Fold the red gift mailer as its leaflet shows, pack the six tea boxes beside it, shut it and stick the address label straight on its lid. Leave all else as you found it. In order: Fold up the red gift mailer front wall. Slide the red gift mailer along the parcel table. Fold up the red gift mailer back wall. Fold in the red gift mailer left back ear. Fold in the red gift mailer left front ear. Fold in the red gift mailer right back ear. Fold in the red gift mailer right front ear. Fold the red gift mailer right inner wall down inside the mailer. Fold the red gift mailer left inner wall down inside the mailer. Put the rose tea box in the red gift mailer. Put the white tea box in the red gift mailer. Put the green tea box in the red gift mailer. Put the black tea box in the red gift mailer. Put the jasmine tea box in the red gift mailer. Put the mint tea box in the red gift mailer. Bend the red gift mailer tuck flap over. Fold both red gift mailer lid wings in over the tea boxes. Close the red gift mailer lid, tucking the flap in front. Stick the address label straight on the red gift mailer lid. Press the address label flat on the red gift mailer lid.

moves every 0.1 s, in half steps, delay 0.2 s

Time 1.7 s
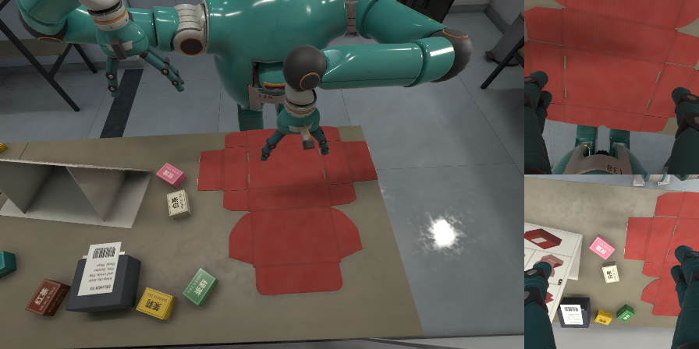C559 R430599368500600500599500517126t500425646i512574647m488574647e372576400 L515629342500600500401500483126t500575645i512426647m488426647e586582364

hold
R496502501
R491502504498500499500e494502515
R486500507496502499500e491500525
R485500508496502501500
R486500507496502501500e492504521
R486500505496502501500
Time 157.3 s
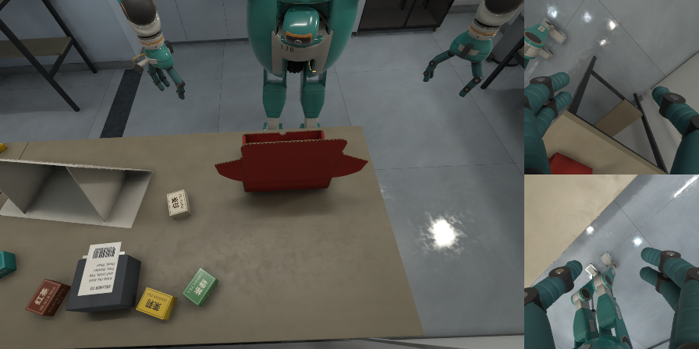C559 R425633407500600497421501561062t500460645i512539646m488539646e393556473 L632633406500600497569498427088t500553645i512448647m488448647e660547471

R499504502506500500500 L499502502504500499500
R500510500
L500506500
hold
L500496500500500500500
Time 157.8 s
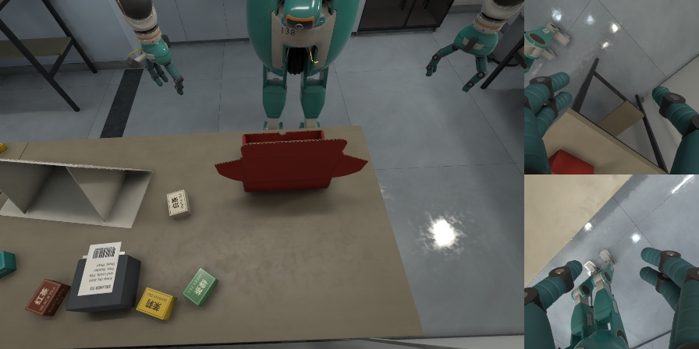C559 R425630407500600500421500561062t500460645i512539646m488539646e390562472 L632630406500600500569500427088t500553645i512448647m488448647e664550469

R502498501500498500500t500499500i500501500m500501500
R509500498500486500500
R517502498500472500500i500502500m500502500
R519502499500464500500
R519502499498464499500t500498500i500502500m500502500
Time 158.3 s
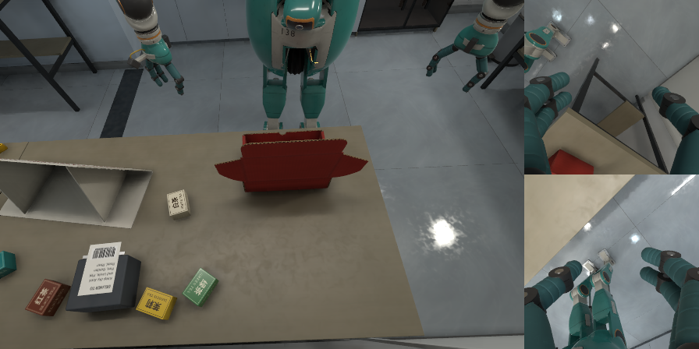C559 R425630407500600500420500559063t500459645i512539646m488539646e390562471 L632630406500600500569500427088t500553645i512448647m488448647e664550469

R521504499498464499500i500502500
R518504501500464500500t500498500i500502500m500502500
R519502499500464500500i500502500
R519502499500464500500t500498500i500502500m500503500
R519504499500464500500m500502500
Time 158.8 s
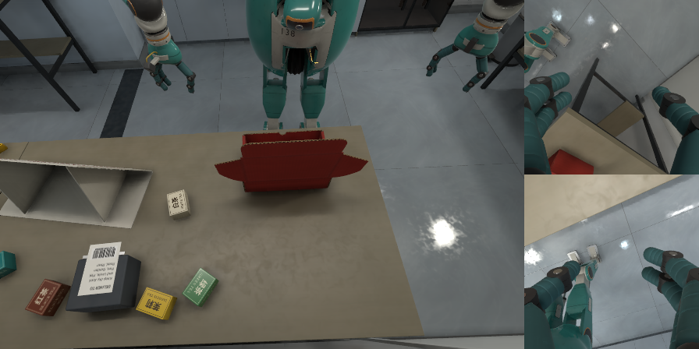C559 R431631407500600500404500526067t500457645i512541646m488541646e390565469 L632630406500600500569500427088t500553645i512448647m488448647e664550469

R521504499500464500500t500498500i500502500m500502500
R521504499500464500500
R518502501500464500500t500498500i500502500m500502500
R518504501500464500500i500502500
R519504499500464500500t500498500i500502500m500502500
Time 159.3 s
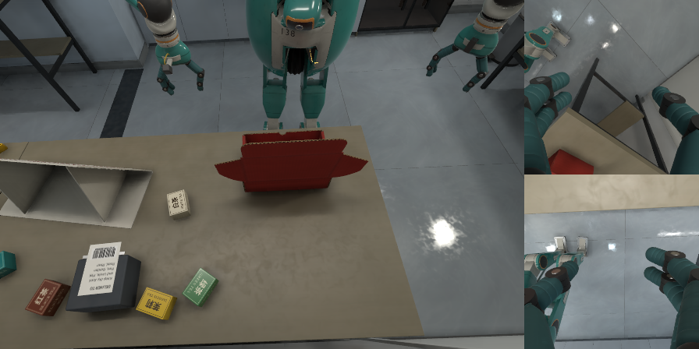C559 R436632407500600500400500495071t500455645i512543646m488543646e390569465 L632629406500600500569500427088t500553645i512448647m488448647e664550470

R519504499500464500500i500502500m500502500
R518504501500464500500t500498500i500502500m500502500
R518504501500464500500m500502500
R519502499500464500500t500498500i500502500m500502500
R519502499500464500500
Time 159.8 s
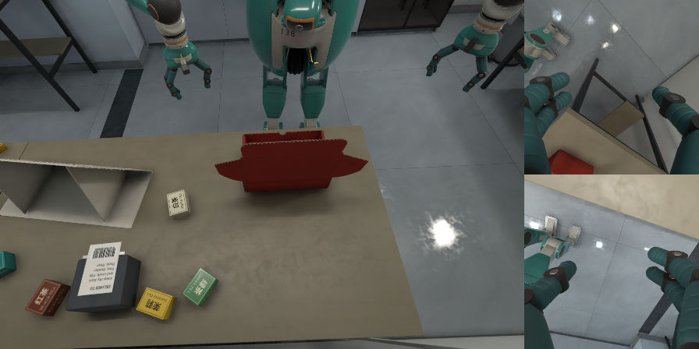C559 R442633407500600500409500458076t500453645i512546646m488546646e391573461 L632629406500600500569500427088t500553645i512448647m488448647e664549470

R519504499500466500500t500498500i500502500m500502500
R519504499500466500500i500502500
R519504499500464500500t500498500i500502500m500502500
R518504501498464499500i500502500m500502500
R518504501501464498500t500498500i500502500m500502500
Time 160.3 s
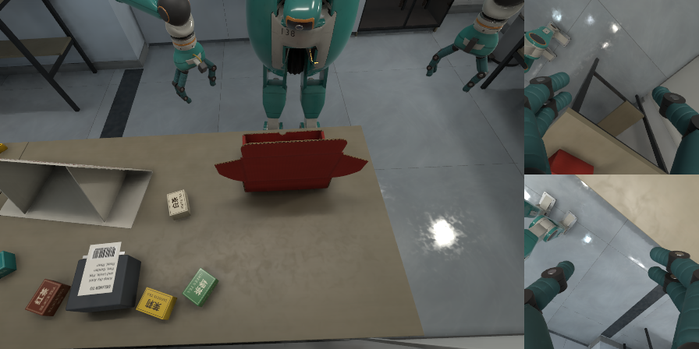C559 R447634406500600500428500431081t500451645i512548646m488548646e392576457 L632629406500600500569500427088t500553645i512448647m488448647e664549470

R519504499500464500500i500502500m500502500
R519504499500464500500t500498500i500502500m500502500
R519504499500464500500m500502500
R517504498500468500500
R510502501500480500500
